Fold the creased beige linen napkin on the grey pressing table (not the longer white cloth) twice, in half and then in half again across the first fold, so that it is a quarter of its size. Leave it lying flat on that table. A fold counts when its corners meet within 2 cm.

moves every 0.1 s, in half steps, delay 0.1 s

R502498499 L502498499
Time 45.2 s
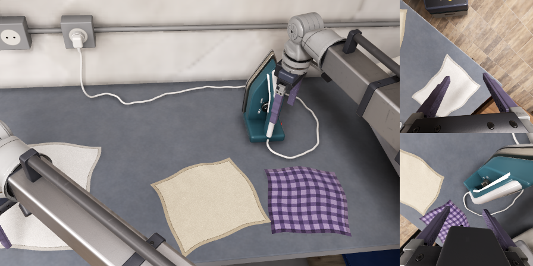C546 R564678445500600500561500579080e574616422 L427678355500600500439500421080e447616339

R501498494500504500500 L507498503500504500500
R500498486500512500500 L514498508500512500500
R500498477499522503500 L526498515502522499500
R498498471499532503500 L534498521502532496500
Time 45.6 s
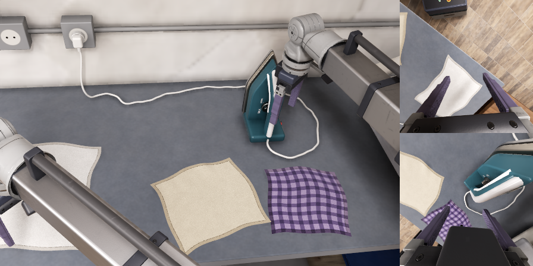C546 R564678443500600500565500576080e574616421 L429678356500600500435500424080e448616340

R496498467499536503500 L542498526502538496500
R492498468498538501500 L545498526502538499500
R491498470497538502500 L545498526502538499500
R489498471497540502500 L545498526503538498500
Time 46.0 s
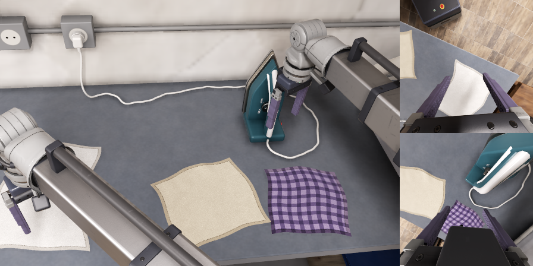C546 R563678437498600499582502557080e575616415 L438678361502600501418502443080e454616344

R488498472498538504500 L544498525503538498500
R486498473498538504500 L544498522503538498500
R484498475497538502500 L545498524503538498500
R484498477497538502500 L545498524503538498500
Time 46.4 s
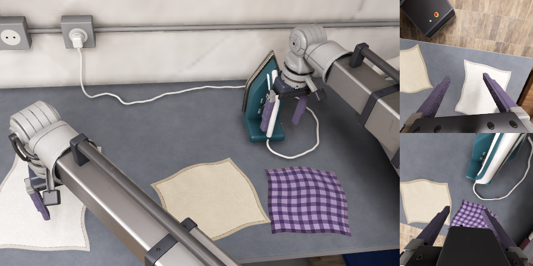C546 R560678432496600498594505532080e574616411 L447678366504600502405504468080e462616347

R482498478497540502500 L545498524503540498500
R484498477497538502500 L546498521503538498500
R481498477497538502500 L546498521503538498500
R481498477497538502500 L546498521503538498500
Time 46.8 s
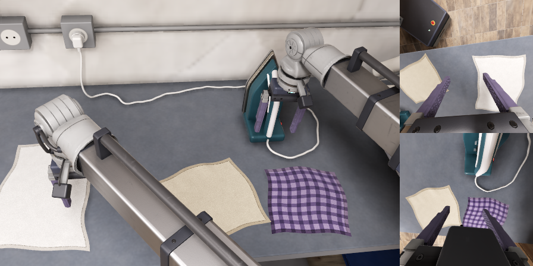C546 R556678427494600497600506506080e572616407 L456678371506600503400506494080e469616351

R482498478496538500500 L546498521503538498500
R483498480496538500500 L545498519503538498500
R482498478497538502500 L545498519504538500500
R484496477497538502500 L546498516504538500500
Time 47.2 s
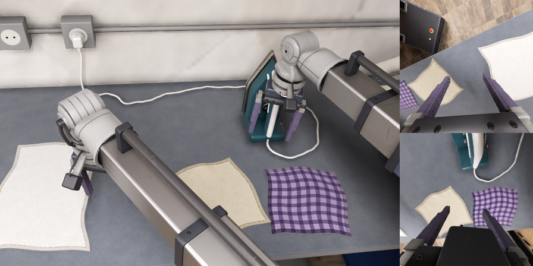C546 R552678423492600496597507478080e570616404 L465678376508600503403507522080e476616354

R484496477496538500500 L546496516506538499500
R484496477494538501500 L546498516505538497500
R484498477494538501500 L546498516506538499500
R485498476494538501500 L547498518504538500500
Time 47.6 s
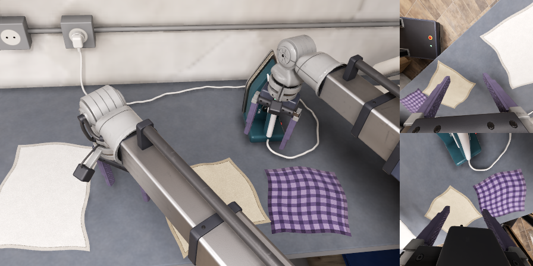C546 R549678419490599495588506453080e568616401 L474678379510599504412507547080e483616356

R485496476496538500500 L547496515504538500500
R487496475496538500500 L546496514506538499500
R487498475496538500500 L546498514506538499500
R487498475494540501500 L546498514506538499500
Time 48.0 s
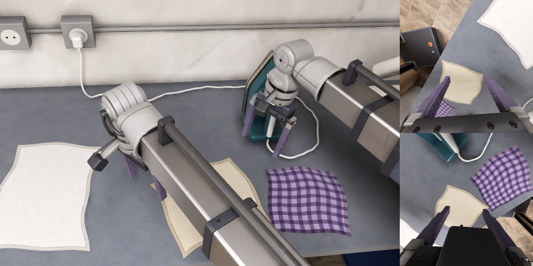C546 R546678414489599495572504431080e567615397 L484678382512599505428505569080e490615358

R488496477494538501500 L546498514506538499500
R490496476494538501500 L546496514507538500500
R491496478496534500500 L540496511507534500500
R493498481496526500500 L532498506504526500500
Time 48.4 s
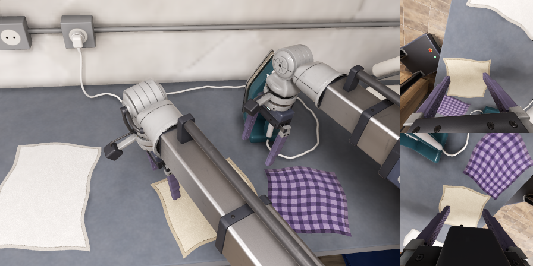C546 R544678410486599494551502414080e567616393 L493678385513599506449501586080e497616360

R495498489497516499500 L518498503502516499500
hold
hold
hold
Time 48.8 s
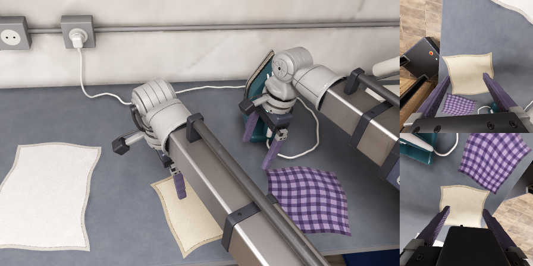C546 R543678408486599494542500409080e566616391 L496678386514599506458501591080e501616361

hold
hold
R501498497
L501498497
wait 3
R499502498 L500502500
R499512498e501514502 L500512500e502514499
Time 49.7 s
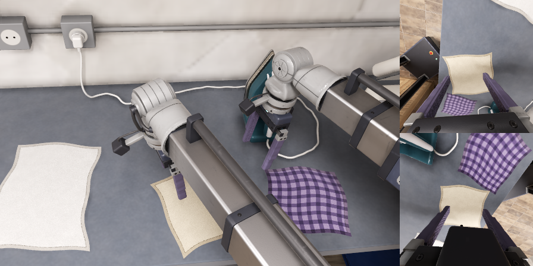C546 R543678408486599494542500409080e566616391 L497678386514599506458501591080e501616361

R500528500e501530502 L500528500e501530497
R500542500e501542502 L501544497e503542498
R502554499e500548500 L501556497e503548498
R501560497e497548499 L499560498e504548500
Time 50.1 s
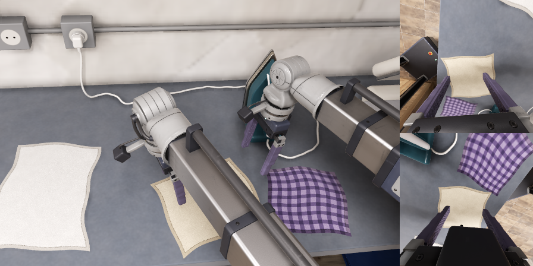C546 R543684408486599494542500409080e566621391 L497684386514599506458501591080e501621361

R501560497e497548499 L500560500e503548501
R499556498e500546500 L500556500502500499500e502546499
R500556500e501546502 L501556497e502546499
R500556500e501548502 L501556497e501548497
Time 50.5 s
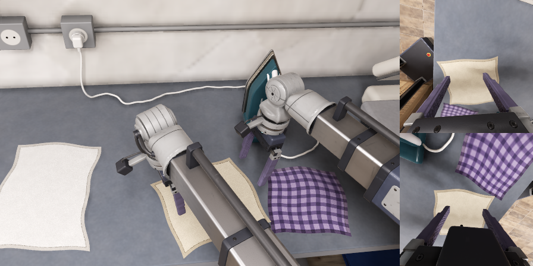C546 R543694407487599494542500409080e566631391 L497694386514599506458500591080e501631361

R500556500e501548502 L499558498e500548500
R499556498e500546500 L500556500e500546500
R501554497e503548501 L500554500e500548500
R501544497e504548502 L500546500e497548499
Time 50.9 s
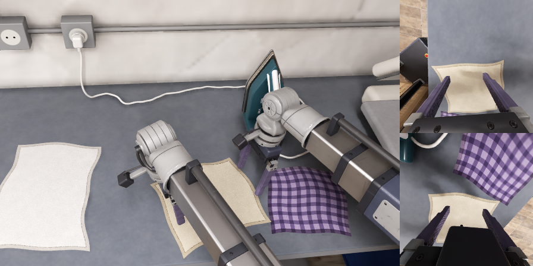C546 R543704408487599494542500409080e566641391 L497704386514599506458500591080e501641361

R500530500e504532502 L499530498e497532499
R500510500
hold
hold
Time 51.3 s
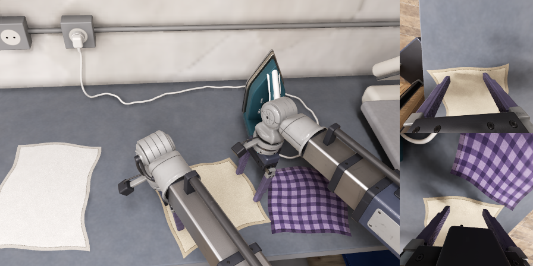C546 R543710408486599494542500409080e566648391 L496710386514599507458500591080e501648360

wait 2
R499498503 L501498502
R499498506500498500500 L502498503500498500500
R498498508 L503498505
R498498508500498500500 L503498505500498500500
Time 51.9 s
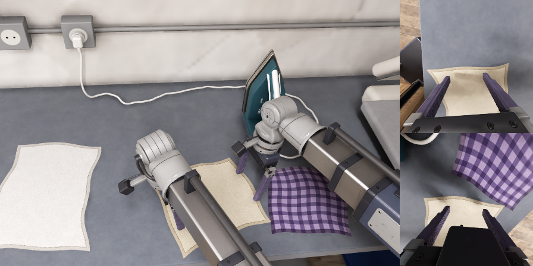C546 R543710408486599494543500410080e566647392 L497709386514599507457500590080e501647361

R498498504500498500500 L502498503500498500500
hold
hold
hold
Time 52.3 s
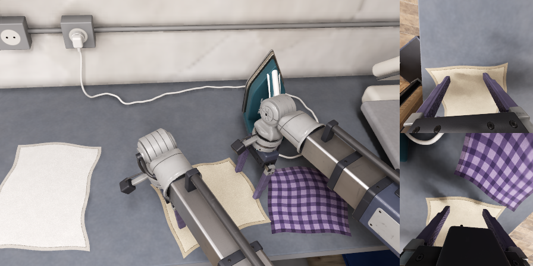C546 R542710409486599493544500410080e566647393 L497709387514599507456500590080e501647362

R500498500
hold
R500500500 L499500498
R502502499 L499502498
R501504497 L499504498
R499504498 L502506499
R499506498 L502506499
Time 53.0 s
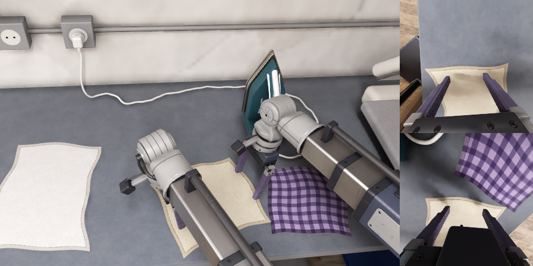C546 R543710409486599493544500410080e566648393 L497710387514599507456500590080e501648362

R500506500 L500508500
R500508500 L499508498
R500508500 L499508498
R501508497 L501508497
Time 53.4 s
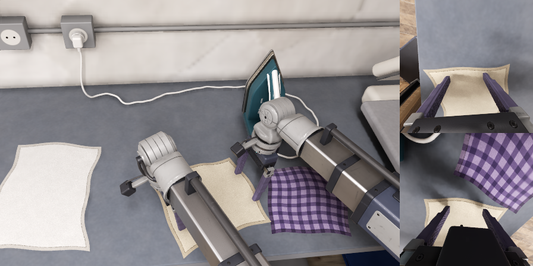C546 R542712410486599493544500410080e566650393 L497712387514599507456500590080e501650362

R501508497 L500508500
R499508498 L500508500
R500508500 L500508500
R500508500 L502508499
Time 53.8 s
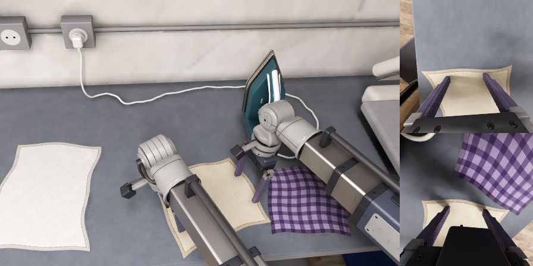C546 R542714409486599493544500410080e566652393 L497714387514599507456500590080e501652362

R502506499 L501508497
R499506498 L499506498
R500498500e500498500 L498498501e500498500
hold
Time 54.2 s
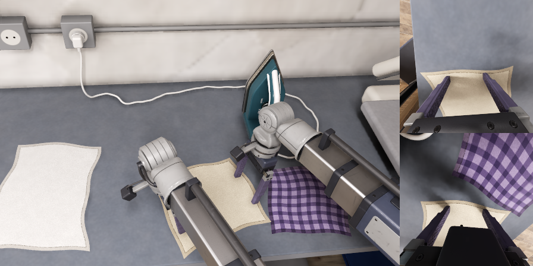C546 R542715409486599493544500410080e565654394 L497715387514599507456500590080e501654362

R497498502
hold
hold
hold
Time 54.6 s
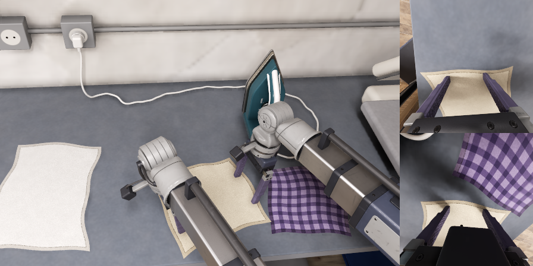C546 R542715410486599493544500410080e565653393 L497715387514599507456500590080e501653362

R498498501498500501493 L500500500498500501492
R498498501498500501490 L500500500499500503490
R498498501498500501490 L500500500499500503490
hold
R500498500500500500490
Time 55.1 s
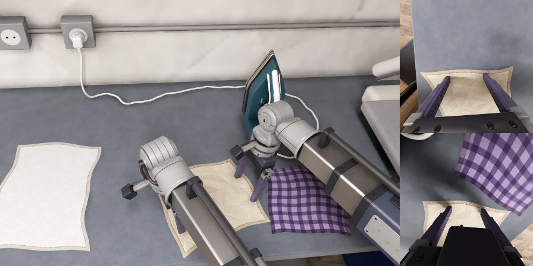C546 R542715410486599492544500410070e565653394 L497715387512599506456500590078e502653362

R500498500500500500490 L500498500500500500490
R500498500500500500490 L500498500500500500490
R500498500500500500490 L500498500500500500490
R499500498500500500490 L500498500500500500490
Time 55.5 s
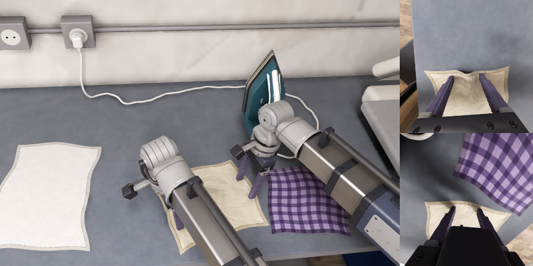C546 R542715410486599492544499410050e566653394 L497715387512599506456500590056e502653362

R499500498500500500484 L499498498500500500490
L499498498500500500490
R500498500500500500490 L500498500500500500490
L498498501500500500490
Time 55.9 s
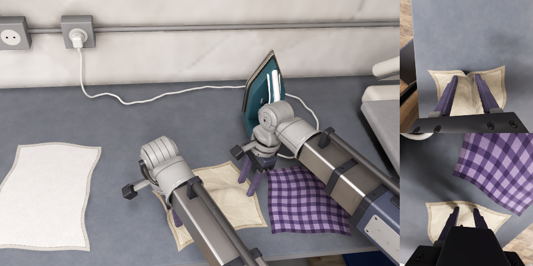C546 R542715410486599492544500410030e566653394 L497715387512599506456500590037e502653362

R500500500500500500490 L500500500500500500490
R500500500500500500493 L499500498502500499490
R500498500500500500494 L499498498500500500490
L498498501499500498490
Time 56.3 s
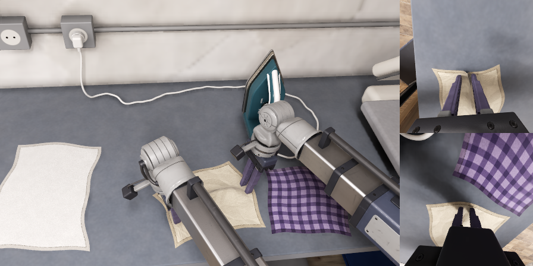C546 R542715410485599492544500410016e566653394 L497715387513599507456500590019e502653362

R499498498500500500483 L498500501500500500492
R499500498 L499500498500500500493
L501500497500500500500
hold
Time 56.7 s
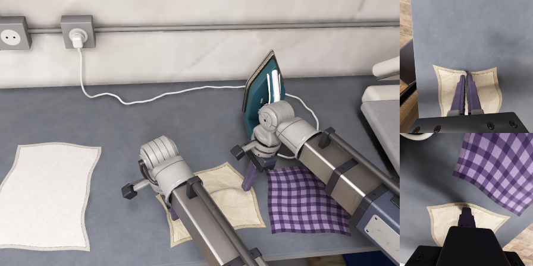C546 R542715410485599492544500410000e566653394 L497715387512599506456500590004e502653362

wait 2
R500496500499500506510
R500494500496500509540
R500494500495500510540
R496494498496502509540
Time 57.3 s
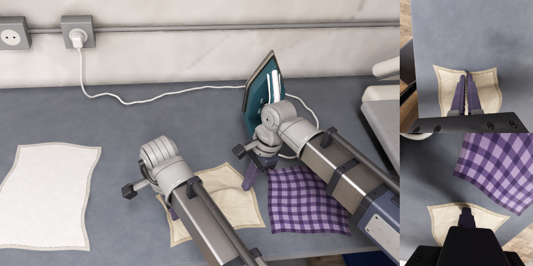C546 R542715410482598491544500410000e567653394 L497715387513599506456500590004e502653362

R497496495497504507540
R497496492498504504540
R497498492498504501540
R497498492500506500540
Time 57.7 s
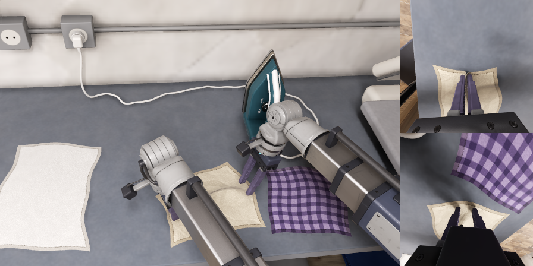C546 R542714409477597489542500409033e570653395 L497715387512599506456500590004e502653362

R496500493500506500538
R496500493501504497500
R497502495502502496500
R498502497503502493500
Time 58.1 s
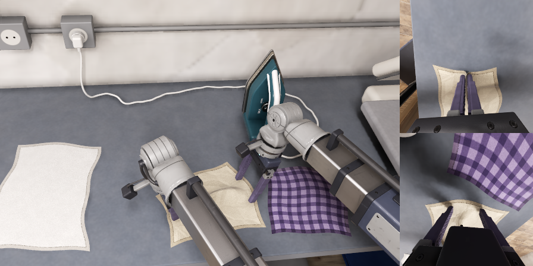C546 R541714408477597490539500408069e569653393 L497715387512599506456500590004e502653362

R499502498502500492500
R498502501504500491500
R498504501504500491500
R498502501504500491500
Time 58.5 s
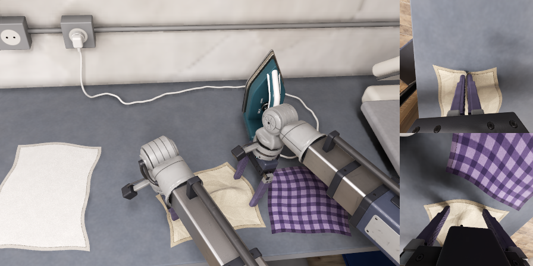C546 R541715407482598492538500408080e567653392 L497715387512599506456500590004e502653362

R498502501503500493500
hold
hold
hold
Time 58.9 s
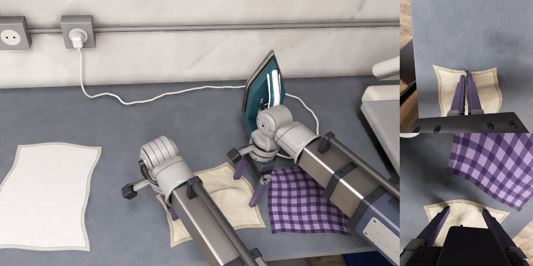C546 R541715407486599494538500408080e565653391 L497715387512599506456500590004e502653362

R500498500500500500493
R500498500500500500490
R500498500500500500490
R500498500500500500490
hold
R498498501500500500490
R498498501500500500490
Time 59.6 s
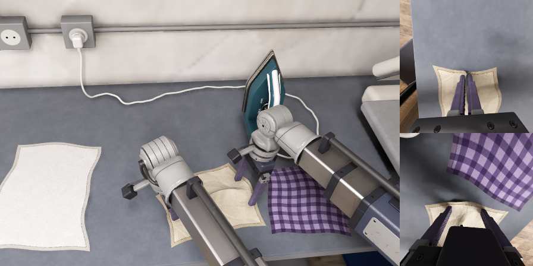C546 R541715407486599494538500408070e565653391 L497715387512599506456500590004e502653362

R498498501500500500490
R498498501500500500490
R500498500500500500490
R500498500500500500490
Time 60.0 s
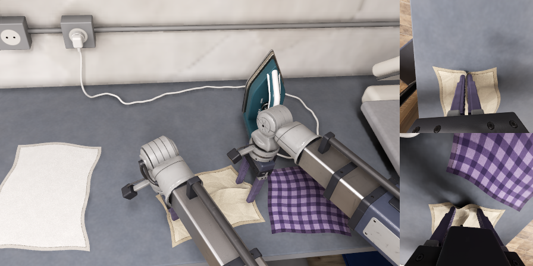C546 R541715407486599494539500408051e565653391 L497715387512599506456500590004e502653362

R498498501500500500490
R498498501500500500490
R498498501500502500490
R498498501500500500490
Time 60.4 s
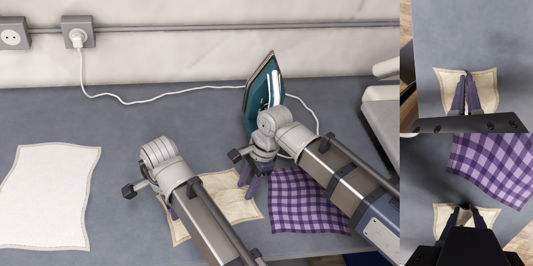C546 R541715407486599494539500408032e565653391 L497715387512599506456500590004e502653362

R498498501500500500490
R498498501500500500490
R498500501500500500492
R498500501500500500494
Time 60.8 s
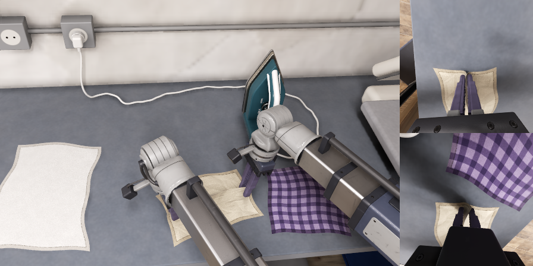C546 R541715407486599494538500408013e565653391 L497715387512599506456500590004e502653362

hold
hold
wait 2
R498498504507496503500 L501498497506498501500
R498498508513494506500 L501498494513496506500
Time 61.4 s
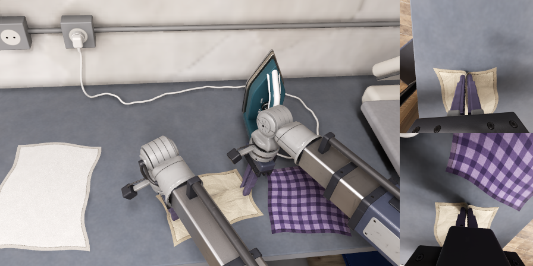C546 R541715407486599494538500408004e565653391 L497715387512599507456499590004e502653362

R498496513521490511495 L503496493522494510500
R496492517528486515500 L503490493529492513500
R494486520532484518500 L502486496531490516500
R492480521532486518500 L502480499532488518495
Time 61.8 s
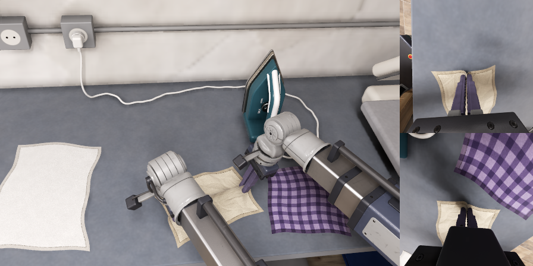C546 R541714410478597508545517412003e568653386 L497714386505597523452482586003e506653353

R493474523530486519500 L501474502532490518500
R491470524532486520500 L498470504530490519500
R484466531532486520500 L493466511530490519500
R474462542530486521500 L485462521529488520500
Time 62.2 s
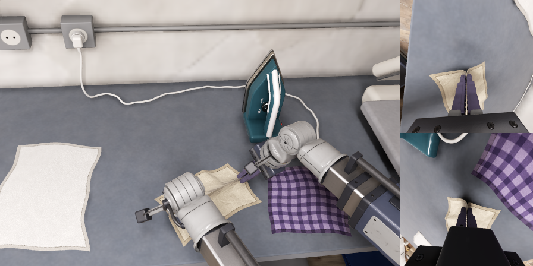C546 R539710415464590526549542424002e575653379 L497709387490590543450458576002e515653340

R459458559530488521500 L469458538530488521500
R447454573530488521500 L457454552528486523500
R437452581528488523500 L447452563528488523500
R434448583525490522500 L445448567527488521500
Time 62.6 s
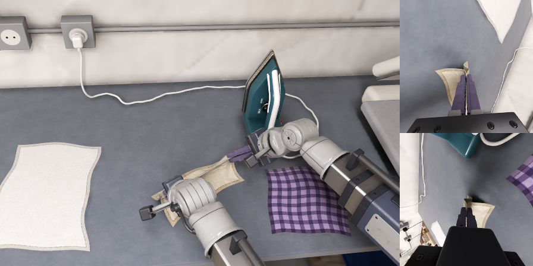C546 R530701427449577539548563439002e576653381 L491701396474577559452437561002e520653337

R436444582526492524500 L444444570526490524500
R436440582528492523500 L443440568526490524500
R438434578529492524500 L443434568527492525500
R439430576527494525500 L444430565527494525500
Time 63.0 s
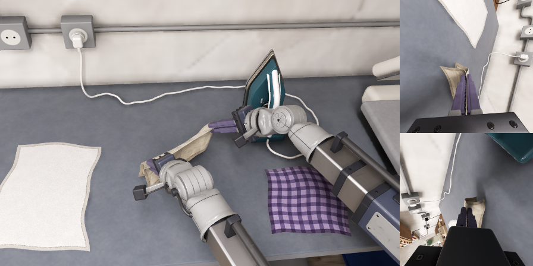C546 R517691444436560548541579455002e572653392 L480691410459560569459420545002e518653344

R439424576529496527500 L444426565529494527500
R439424573527496528500 L444424565526494526500
R439422573527496528500 L442422566527496528500
R443424571526498526500 L445424563526496526500
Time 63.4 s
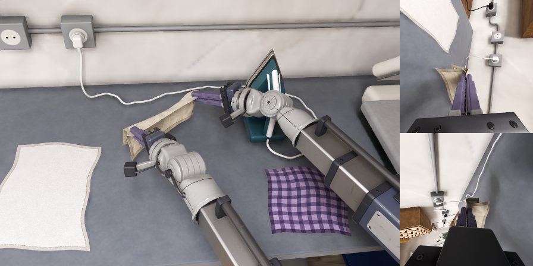C546 R505677459425538554526592472002e566653402 L469677424448537577474407527002e515653353

R453436557523498521500 L453436550523498521500
R466450540517500516500 L466452536517498516500
R482468521509500511500 L480470517
hold
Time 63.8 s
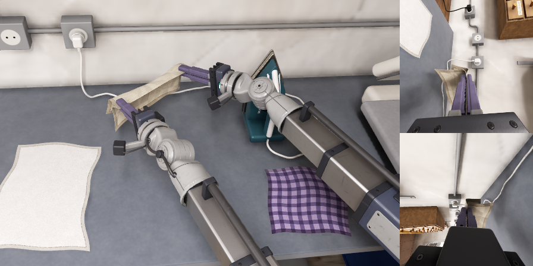C546 R496666470421520558514598486002e560653412 L461666434443520580486402514002e509653362

L498496497501500502500
hold
hold
hold
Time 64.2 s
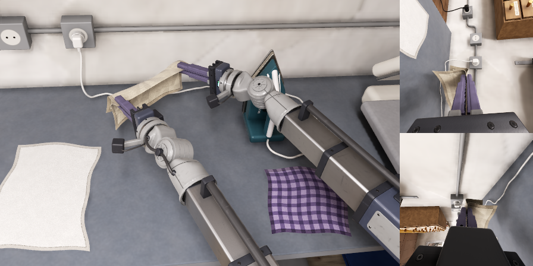C546 R496665470420519558513598486002e559653413 L461665435443519580487402513002e508653363

hold
hold
hold
hold
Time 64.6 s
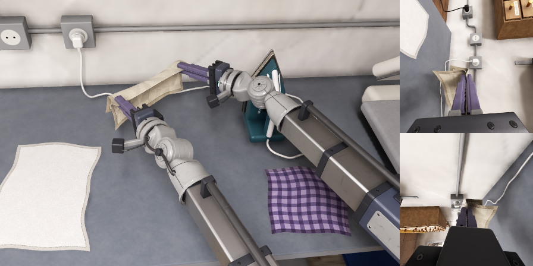C546 R496665470420519558513598486002e559653413 L461665435443519580487402513002e508653363

hold
hold
hold
hold
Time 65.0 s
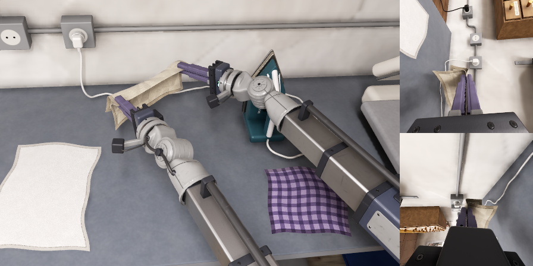C546 R496665470420519558513598486002e559653413 L461665435443519580487402513002e508653363

R502504499e500506500 L500504496e502506499
R502516499e500520500 L500516496e502520499
R502532499e500534500 L498532497e500534500
R500546500e498544501 L498548497e500544500
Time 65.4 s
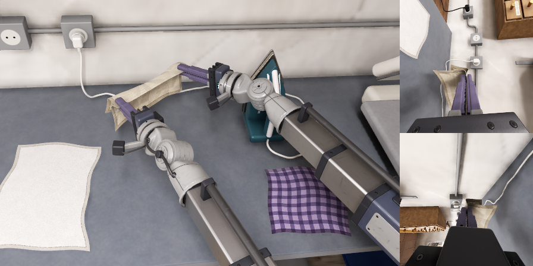C546 R496667470420519557513598486002e559655413 L461667435443518580487402513002e508655362

R500558500e498548501 L498560497e498548501
R501556497e498548501 L500558496e500548500
R501552497e500548500 L498552497e500548500
R501550497e500548500 L498550497e500548500
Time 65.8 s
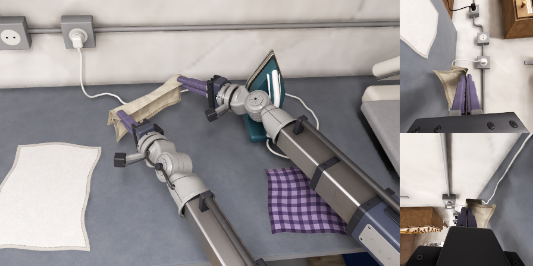C546 R496678470421520557514598485002e559664413 L461678435443520580486402514002e508664363

R500550500e500548500 L498552497e500548500
R502552499e500548500 L500552496e500548500
R502550499e500546500 L500550496e500546500
R502540499e502546499 L500542496e502546499
